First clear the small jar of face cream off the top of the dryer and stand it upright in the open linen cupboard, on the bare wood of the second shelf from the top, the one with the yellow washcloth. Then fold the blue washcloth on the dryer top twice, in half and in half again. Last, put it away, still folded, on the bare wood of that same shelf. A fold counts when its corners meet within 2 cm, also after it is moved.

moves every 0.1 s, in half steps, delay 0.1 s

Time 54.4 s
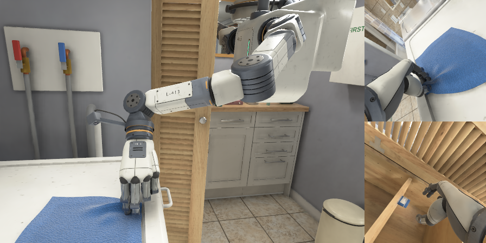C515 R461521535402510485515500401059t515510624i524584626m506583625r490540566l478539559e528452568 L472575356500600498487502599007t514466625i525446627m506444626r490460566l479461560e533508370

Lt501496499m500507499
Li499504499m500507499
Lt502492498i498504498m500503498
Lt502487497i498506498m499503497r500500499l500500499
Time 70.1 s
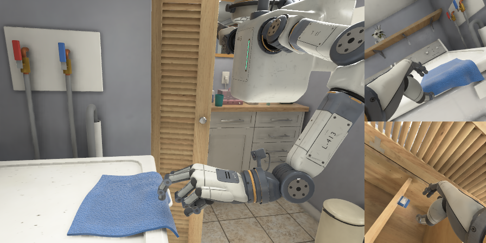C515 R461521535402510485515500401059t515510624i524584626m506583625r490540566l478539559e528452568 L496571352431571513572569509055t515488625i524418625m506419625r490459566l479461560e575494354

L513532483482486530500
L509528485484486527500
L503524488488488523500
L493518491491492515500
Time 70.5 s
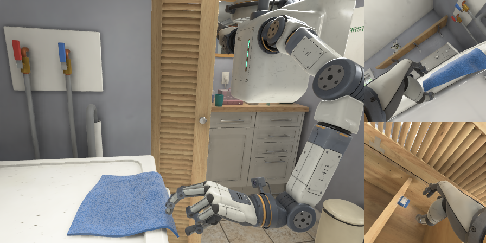C515 R461521535402510485515500401059t515510624i524584626m506583625r490540566l478539559e528452568 L498577348417556496555583506055t515488625i524418625m506419625r490459566l479461560e573509359

L481512493493494509500
L473506494496496504500
L472502496
L474500498
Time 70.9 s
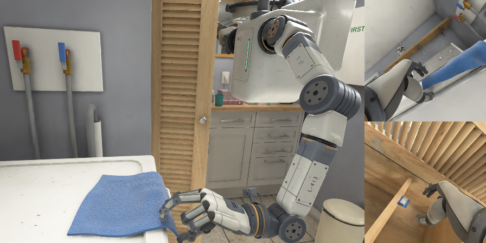C515 R461521535402510485515500401059t515510624i524584626m506583625r490540566l478539559e528452568 L494579346414550491550587505055t515488625i524418625m506419625r490459566l479461560e570517363

L480500500
L486498499
L492500499
hold
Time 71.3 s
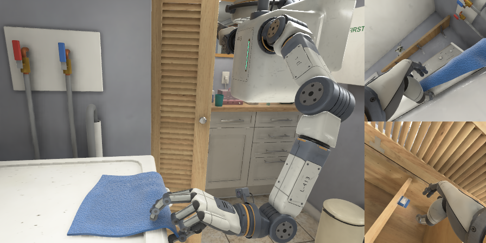C515 R461521535402510485515500401059t515510624i524584626m506583625r490540566l478539559e528452568 L490579346414550491550586505055t515488625i524418625m506419625r490459566l479461560e568518364

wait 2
Lt500495500i500505500m500505500
L502498500
L504498500t500495500i500505500m500505500
L504498500t500496500i500505500m500505500
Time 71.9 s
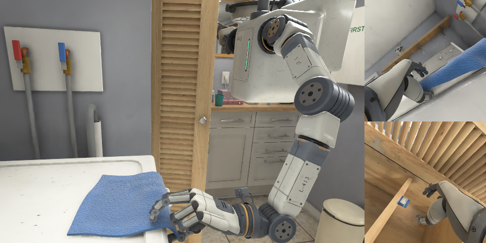C515 R461521535402510485515500401059t515510624i524584626m506583625r490540566l478539559e528452568 L490579346414550491550586505048t515485625i524422625m506422625r490459566l479461560e568518364

L504498502t500496500i500505500m500505500
L504498502t500496500i500505500m500505500
L504498500t500495500i500505500m500505500
L504498500t500495500i500505500m500505500
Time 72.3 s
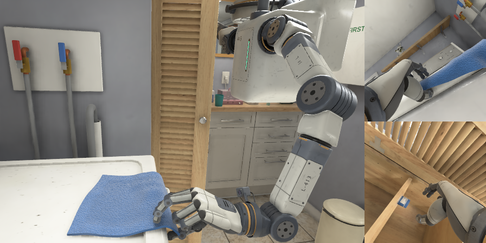C515 R461521535402510485515500401059t515510624i524584626m506583625r490540566l478539559e528452568 L491578346414550491550586505038t515480625i524427625m506428625r490459566l479461560e569517364

L504498502t500495500i500505500m500505500
L504498502t500495500i500505500m500505500
L504496500t500495500i500505500m500505500
L506496500t500494500i500505500m500505500
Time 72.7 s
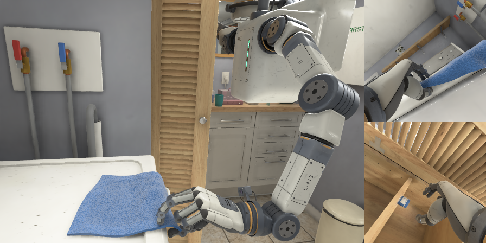C515 R461521535402510485515500401059t515510624i524584626m506583625r490540566l478539559e528452568 L492578346414550491550586505027t515475625i524433625m506434625r490459566l479461560e569516363

L506498500t500494500i500505500m500505500
L506498502t500495500i500505500m500505500
L506498502t500494500i500506500m500505500
Lt500494500i500506500m500505500
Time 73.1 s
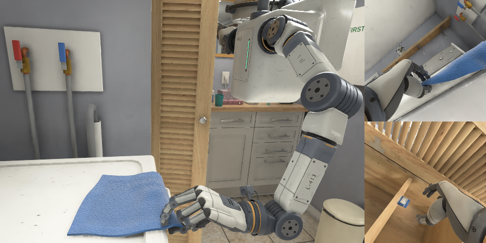C515 R461521535402510485515500401059t515510624i524584626m506583625r490540566l478539559e528452568 L493577346414550491550586505014t515468625i524439626m506440625r490459566l479461560e570515363

L504500500t500494500i500506500m500506500
L504500500t500494499i500507499m500506499
Lt499494499i499507499m500506499
Lt499494500i499507499m500507499
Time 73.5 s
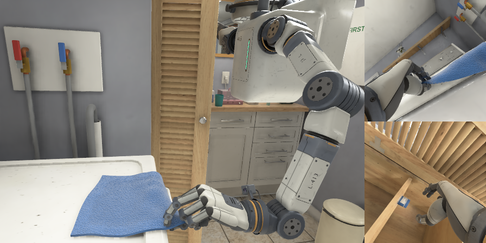C515 R461521535402510485515500401059t515510624i524584626m506583625r490540566l478539559e528452568 L494577346414550491550587505003t516462625i524444626m506444626r490459566l479461560e571515362

Li499504499
Lt500494499m500503499
Lt500490497i498507498m499506497r500500499l500500499
Lt501486495i498509497m499508496r500500497l500500497
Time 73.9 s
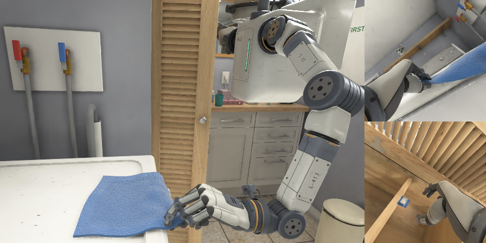C515 R461521535402510485515500401059t515510624i524584626m506583625r490540566l478539559e528452568 L494576346414550491550587505000t515461626i525446626m507446627r490459566l479461560e571515362

Lt501484494i497511496m499510495l501500497
Lr500500497
Lr500500497l501499498
Ll501500498
